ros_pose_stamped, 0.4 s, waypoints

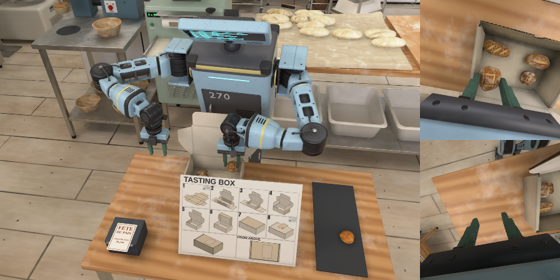R 354 -268 132, 0 0 -100, -9 100 0, 50. L 328 53 106, 1 1 -100, 7 -100 -1, 42. Base. Camera 1398 291 1164, -73 -23 -64, -26 96 -4
right_pose: {position: {x: 0.3538, y: -0.2677, z: 0.1320}, orientation: {x: 0.047, y: -0.999, z: -0.001, w: 0.000}}
right_gripper: {position: 0.0500}
left_pose: {position: {x: 0.3278, y: 0.0532, z: 0.1061}, orientation: {x: -0.999, y: -0.035, z: -0.004, w: 0.005}}
left_gripper: {position: 0.0423}
base: {forward: 0.0000, left: 0.0000, turn_left: 0.000}

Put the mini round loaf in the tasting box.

right_pose: {position: {x: 0.3537, y: -0.2674, z: 0.1322}, orientation: {x: 0.048, y: -0.999, z: -0.001, w: 0.000}}
right_gripper: {position: 0.0502}
left_pose: {position: {x: 0.3228, y: 0.0369, z: 0.1001}, orientation: {x: -0.999, y: -0.034, z: -0.003, w: 0.002}}
left_gripper: {position: 0.0418}
base: {forward: 0.0001, left: 0.0001, turn_left: 0.000}
